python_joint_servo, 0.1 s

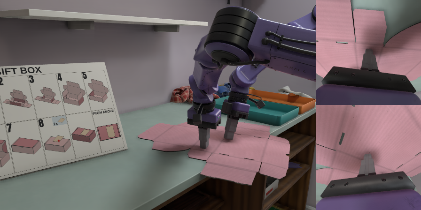R joints 122 9 33 90 -22 -43 -11, 528 -46 818, 4 24 -97, -87 49 8, 0. L joints 107 25 54 88 -49 -63 -13, 546 82 818, 4 -19 -98, 98 18 1, 0. Torso joints 681. Base. Camera 51 878 1166, 64 -73 -23, -75 -67 2
right.servo_j([2.125, 0.149, 0.581, 1.578, -0.385, -0.745, -0.200])
right.gripper.move(0.000)
left.servo_j([1.868, 0.441, 0.950, 1.529, -0.848, -1.095, -0.220])
left.gripper.move(0.000)
torso.move(0.681)
base.move(0.000, 0.000, 0.000)

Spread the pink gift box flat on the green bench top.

right.servo_j([2.110, 0.143, 0.573, 1.557, -0.374, -0.737, -0.179])
left.servo_j([1.828, 0.420, 0.973, 1.458, -0.831, -1.112, -0.298])
